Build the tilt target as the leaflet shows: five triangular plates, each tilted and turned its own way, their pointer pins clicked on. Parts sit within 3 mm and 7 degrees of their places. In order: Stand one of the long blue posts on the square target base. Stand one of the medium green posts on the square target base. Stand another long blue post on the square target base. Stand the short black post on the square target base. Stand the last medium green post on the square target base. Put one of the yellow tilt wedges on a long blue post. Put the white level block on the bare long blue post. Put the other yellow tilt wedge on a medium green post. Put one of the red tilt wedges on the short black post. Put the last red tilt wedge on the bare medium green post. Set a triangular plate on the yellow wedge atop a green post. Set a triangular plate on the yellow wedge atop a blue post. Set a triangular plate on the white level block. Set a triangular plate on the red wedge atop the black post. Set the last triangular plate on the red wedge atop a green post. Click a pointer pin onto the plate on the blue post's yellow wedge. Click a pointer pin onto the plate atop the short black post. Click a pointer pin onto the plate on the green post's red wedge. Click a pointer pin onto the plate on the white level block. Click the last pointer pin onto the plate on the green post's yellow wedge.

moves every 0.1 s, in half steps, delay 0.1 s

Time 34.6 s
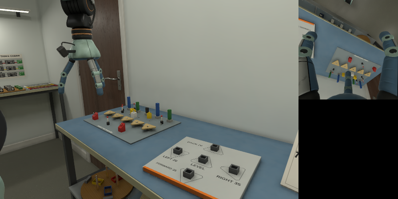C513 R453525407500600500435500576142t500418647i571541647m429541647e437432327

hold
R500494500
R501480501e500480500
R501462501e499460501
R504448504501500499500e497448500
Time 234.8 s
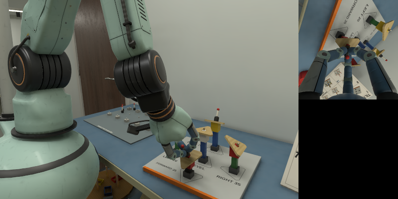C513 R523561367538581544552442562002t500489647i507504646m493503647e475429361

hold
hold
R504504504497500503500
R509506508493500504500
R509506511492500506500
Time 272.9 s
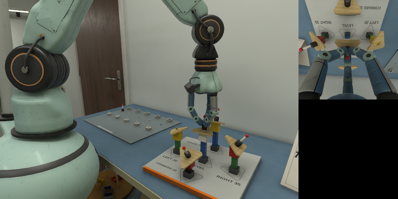C513 R541551389500600503465497594002t500489647i506504647m491503646e479428389

Rt500503497m506502500
Rt500503498i501500499m506502500
R501504501t500503498i499498499m506501499
R501498501t500503500i497497499m504500499
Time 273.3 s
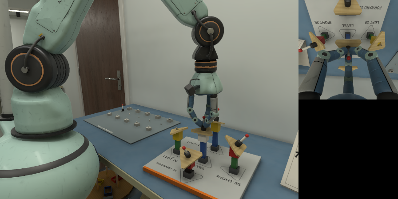C513 R541551389501600503465498594003t500490646i509505646m494505647e479428389

R500496500
R500494500t500499501i495498499m497498499
R500494500i492497498m496497498
Rt500499500i490496497m494496498
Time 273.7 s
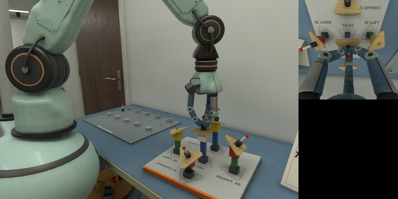C513 R542551389500600503465497594003t500490647i510505647m494505647e479428389

Ri489496496m497496497
Rt500502499i491496496m501498498
Rt500504499i495497497m507500499
hold
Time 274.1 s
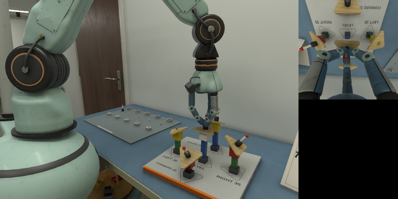C513 R542550389500600503465497594003t500488647i503503646m487502646e478428390

hold
R500502500
R500506500
hold
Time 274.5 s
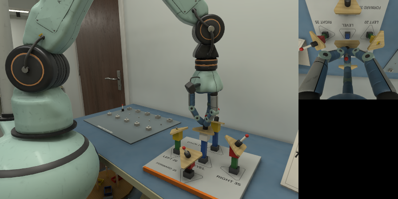C513 R542550389500600503465497594002t500489648i504503647m489504647e478428389

hold
Rt500501498i506501500m507500499
Rt500502498i509502500m511501498
Rt500503497i510502500m514500497
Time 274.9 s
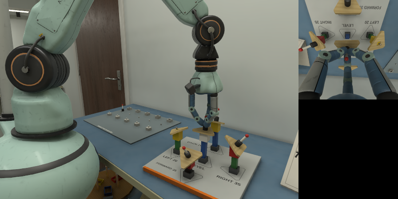C513 R542551389500600503465497594003t500489647i505504646m490504647e479428389

Rm512499496
Rt500503498i500499499m506497496
Rt500501501i492498499m499497498
Rt500500501i496499500m498498500
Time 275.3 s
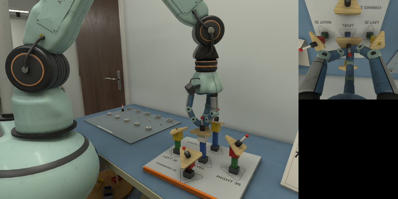C513 R542551389500600503465497594004t500492645i515506647m502505645e479428389

Rt500499500i501500500m499501502
Rt500497499i504501499m498503501
Rt500495499i506502499m496504500
Rt500488501i510506500m483509501
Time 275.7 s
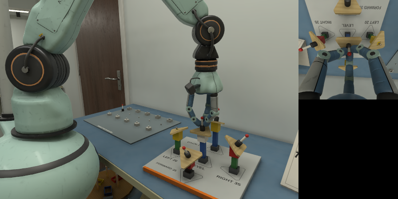C513 R542551389500600503465497594004t500490645i515506647m499505646e479428389

Rt500488501i507506500m482508501
Rt500491501i502504500m485505501
Rt500496501
Rt500498501
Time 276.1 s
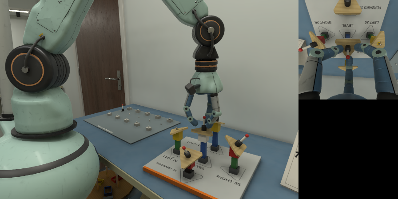C513 R542551389500600503465497594030t500478646i522512647m483512646e479428389

Rm498500500
R500496497
R499496496
hold
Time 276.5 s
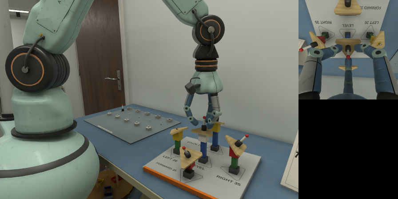C513 R542550388500600503465497594033t500476647i521512647m479513646e479428389

hold
hold
Rt500514500i491495501m508495501
hold
Ri491495501m508495501
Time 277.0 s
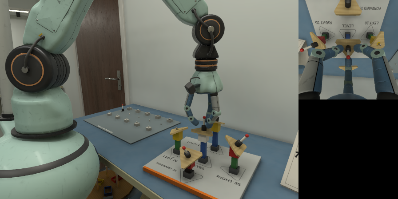C513 R541550388500600503465497594023t500483647i518510648m482511647e478428389

Ri491495499m510494499
hold
Rm505497499
hold
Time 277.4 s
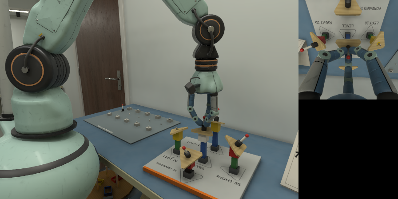C513 R541550388500600503465497594004t500490647i509505648m491505647e478428389

Rt500501500i496498498m504498499
Ri495498497m505497498
Rt500502499i493497496m506496497
Rt500503498i493497495m507496496
Rt500504498i492497495m507497495
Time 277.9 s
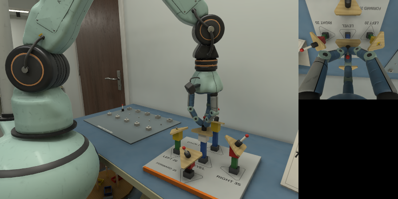C513 R541550388500600503465497594003t500489647i508504647m492504647e478428389

Rt500504497m508497494
hold
hold
R500502500
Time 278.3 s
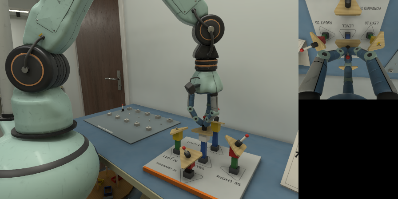C513 R541550388500600503465497594002t500490646i507504646m493504646e478428389

R501506499t500501501i500500501m501500501
R500510500t500501502i500501502m501501502
R500514500t500502502m503500502
R500514500t500502501i498500501
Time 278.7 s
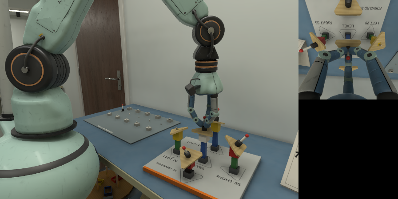C513 R542551388501600503465497594003t500490647i508505647m492505647e479428389

Rt500502500i497499500m504498500
R499510501t500501498i496497498m504497498
R499504501
R499498501
R500494500t500501499i499500498m500500498
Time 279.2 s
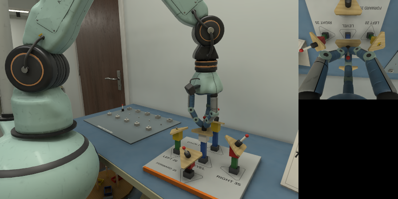C513 R541551388501600503465497594003t500489647i508504648m493504648e479428389

R500494500t500502498i498500497m499501498
Rt500503498i496499496m498502498
Rt500504497i495498496m500500497
Rt500504498i495497497m502499497
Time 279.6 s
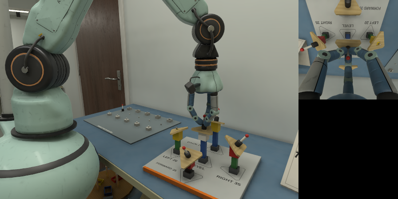C513 R541550388500600503465497594004t500490646i508505646m491505647e478428389

Rt500503499i495496498m505497498
hold
R500504500
R500508500
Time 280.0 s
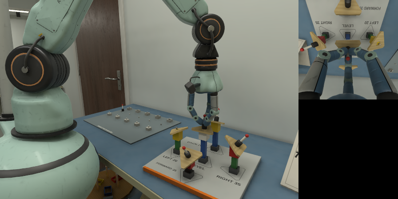C513 R541550388500600503465497594003t500490646i507505646m491505646e478428389

hold
hold
hold
Rt500500501i500500501m501499500
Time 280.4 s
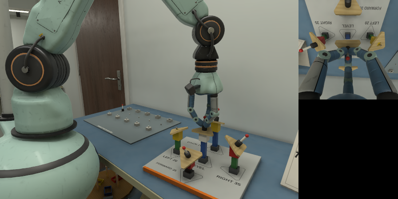C513 R541551388500600503465497594003t500490646i507504646m491505646e479428389

Rt500501500i499500500m500500501
Rt500498500i502501500m498501500
Rt500496499i504502499m497502499
Rt500489499i511506499m491505499
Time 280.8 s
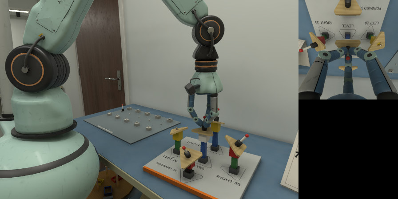C513 R541551388500600503465497594004t500489647i507505647m490505647e479428389

Rt500487500i513507500m489506500
Ri510505501
hold
R500498500t500499500
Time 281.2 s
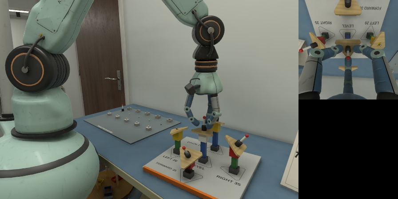C513 R541551388500600503465497594029t500477646i519511646m481511646e479428389

R500484500
R500466500
R499450501
R494442509
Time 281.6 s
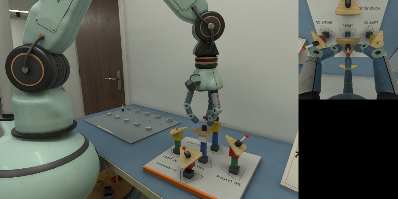C513 R542547388500600503465497594032t500475646i521512647m479512646e477427389

R483452531
R469470557500498500500
R458490579500496500500
R450508591499494501500
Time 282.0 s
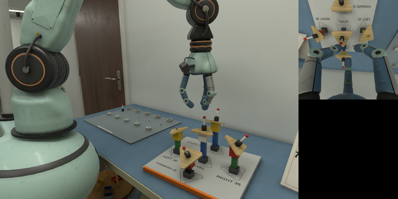C513 R538538395501600503465498594032t500475646i521512647m479512646e468422392

R447518596500492503500
R445520595501492501500
R447522594500492500500
R444522594500492500500
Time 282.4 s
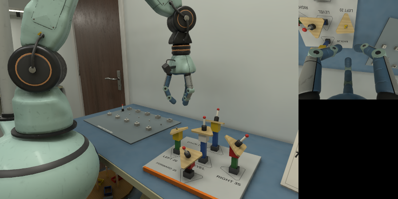C513 R527540415500600502460498592032t500475646i521512647m479512646e463421398

R444520594501492501500
R445518595503492500500
R447516594501492501500
R447514594501492501500
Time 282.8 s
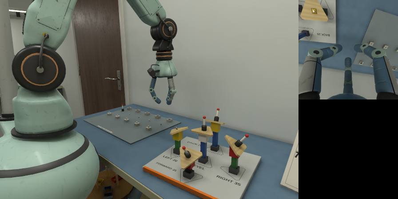C513 R515545436501600501455499589032t500475646i521512647m479512646e460421405

R448518595501492501500
R450520596501492501500
R448520595501492501500
R448516595501492501500
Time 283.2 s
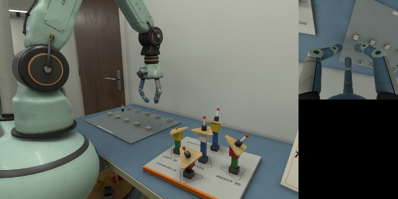C513 R504548456500600500449500586032t500475646i521512647m479512646e459423414

R448518595501492501500
R448520598501492501500
R450520599503492500500
R448518598503492500500
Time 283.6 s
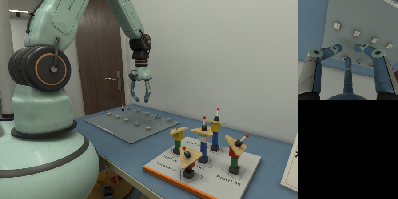C513 R492552477500600500444500583032t500475646i521512647m479512646e458428426

R448518595501492501500
R448518595500492500500
R448518595500492500500
R447520594501492501500
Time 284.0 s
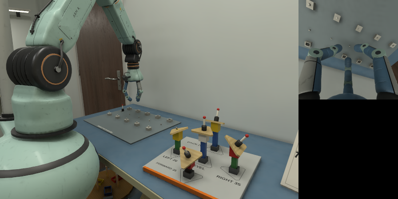C513 R481556498500600500439500580032t500475646i521512647m479512646e455435439

R447520591501494501500
R447518591501494501500
R448518592501492501500
R447522594501492501500
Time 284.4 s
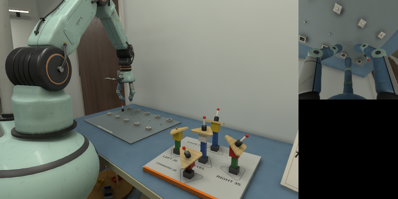C513 R469560518500600499435500576032t500475646i521512647m479512646e451444452

R451526589
R459528581501496499500
R473530555
R487532527
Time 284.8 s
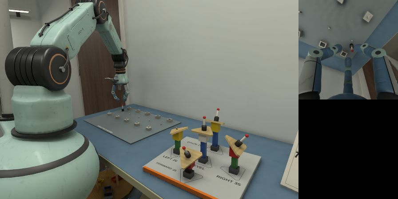C513 R459565537500600499432501573032t500475646i521512647m479512646e446459464

R497520508
hold
hold
hold
